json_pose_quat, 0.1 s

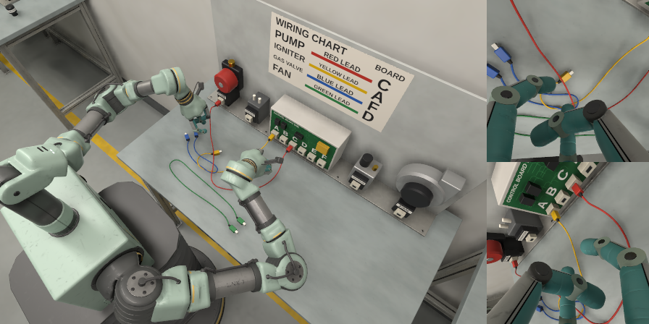R 570 -91 1033, 70 27 -66, -62 -23 -75, 36, tips 0 28 102, 22 12 147, -21 12 146. L 543 168 1008, 24 -22 -95, 77 -55 32, 35, tips 0 -29 102, 21 -12 147, -21 -12 147. Base. Camera 155 -455 1896, 35 39 -85, 71 -71 -3
{"right": {"position": [0.570, -0.091, 1.033], "rotation": [0.340, -0.749, 0.520, -0.230], "gripper": 0.036, "thumb": [0.000, 0.028, 0.102], "index": [0.022, 0.012, 0.147], "middle": [-0.021, 0.012, 0.146]}, "left": {"position": [0.543, 0.168, 1.008], "rotation": [0.154, 0.878, 0.449, 0.058], "gripper": 0.035, "thumb": [0.000, -0.029, 0.102], "index": [0.021, -0.012, 0.147], "middle": [-0.021, -0.012, 0.147]}, "base": [0.000, 0.000, 0.000]}

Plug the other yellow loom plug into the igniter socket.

{"right": {"position": [0.558, -0.067, 1.050], "index": [0.021, 0.012, 0.146]}, "left": {"position": [0.547, 0.129, 0.975], "rotation": [-0.038, 0.874, 0.484, -0.024]}}
